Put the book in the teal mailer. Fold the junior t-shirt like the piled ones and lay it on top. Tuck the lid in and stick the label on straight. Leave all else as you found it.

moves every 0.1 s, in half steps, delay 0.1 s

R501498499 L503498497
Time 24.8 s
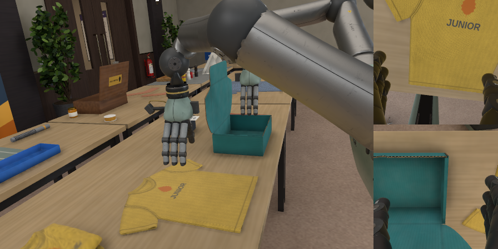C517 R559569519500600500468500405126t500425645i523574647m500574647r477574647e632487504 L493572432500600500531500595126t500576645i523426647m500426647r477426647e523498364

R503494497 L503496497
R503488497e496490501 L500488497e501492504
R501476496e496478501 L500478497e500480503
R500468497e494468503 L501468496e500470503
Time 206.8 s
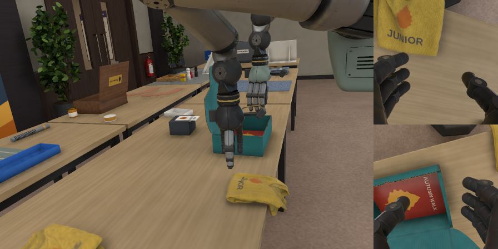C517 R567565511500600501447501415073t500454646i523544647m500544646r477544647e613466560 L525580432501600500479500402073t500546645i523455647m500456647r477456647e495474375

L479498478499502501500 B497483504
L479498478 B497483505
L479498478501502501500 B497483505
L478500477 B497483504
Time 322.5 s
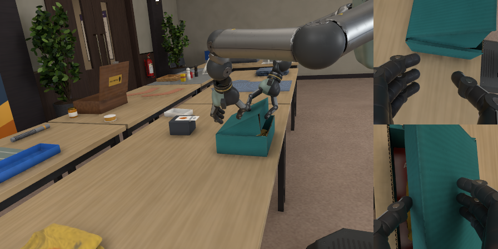C517 R571582543448582474416458536061t500458645i523537647m500537647r477541647e642512629 L535571498518582555595500469043t500531645i523470647m500470647r477470646e571509403

R503512500503500509500r500497500
R504516499504500510500t500504500i500499500m500499500r500495500
R507518499505500511500t500506500r500494500
R506518500504500513500m500498500
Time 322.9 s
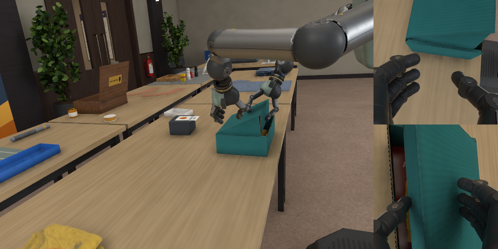C517 R572584543445580476418454535063t500457645i523537647m500538647r477541647e643514629 L535571498518582555595500469043t500531645i523470647m500470647r477470646e571509403

R503516500503500509500t500506499
R503508500500500500500t500505500r500495500
R500502500496500493500t500503500r500496500
R500500500495502486500t500502500m500501500r500496500
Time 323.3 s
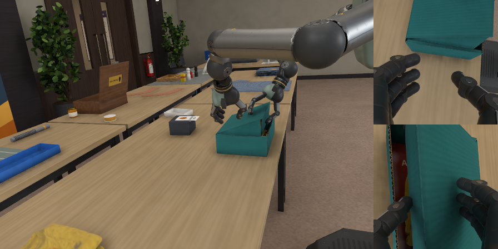C517 R573587543441577477421449533060t500459645i523537647m500536647r477542647e645517630 L535571498518582555595500469043t500531645i523470647m500470647r477470646e571509403

R501500501493502481500t500502500i500501500e479480495
R501502501491500479500
R501504501491500479500t500505500i500499500m500499500r500494500
R500504503491500479500t500507500r500491500
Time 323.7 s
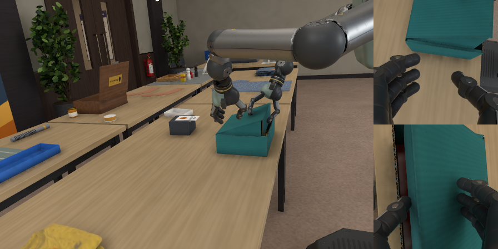C517 R573587543450582474416460536062t500457645i523537647m500537647r477543647e642514629 L535571498518582555595500469043t500531645i523470647m500470647r477470646e571509403

R500504503489500477500t500508499r500493500
R499504501491500476500
R500506500491500476500
R500508500491502479500r500492500
